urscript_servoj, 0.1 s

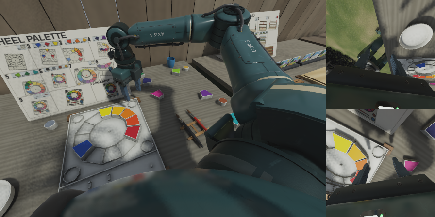R joints 109 43 -106 97 -77 85 28, 479 -203 74, 0 0 -100, 40 -92 0, 66. L joints 143 78 -126 117 -52 108 90, 286 326 156, -32 -20 -93, 73 -68 -10, 58. Torso joints 277. Base. Head -39 46. Camera 92 -51 386, 54 -44 -72, -63 -78 0
servoj([1.8966, 0.7481, -1.8555, 1.6974, -1.3415, 1.4857, 0.4917]) # right
rq_move(102) # right
servoj([2.5035, 1.3679, -2.1945, 2.0421, -0.9064, 1.8789, 1.5792]) # left
rq_move(120) # left
set_torso([0.277])
set_base([0.000, 0.000, 0.0000])
set_head([-0.6806, 0.7990])

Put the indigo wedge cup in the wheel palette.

servoj([1.9115, 0.8033, -1.8648, 1.6809, -1.3418, 1.5023, 0.5894]) # right
set_head([-0.6787, 0.7982])
